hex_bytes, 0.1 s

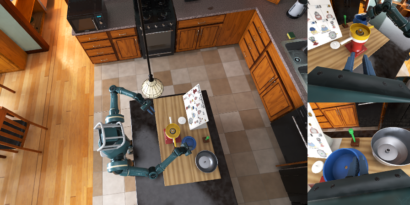R 250 1764 298, 68 67 30, 40 0 -92, 6. L -119 1653 623, 62 56 -55, -66 0 -75, 24. Base. Camera 2900, -6 91 40, 100 7 0

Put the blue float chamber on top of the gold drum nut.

8AA7A773683E7FF7D5FFF800800800800800800C83800800800
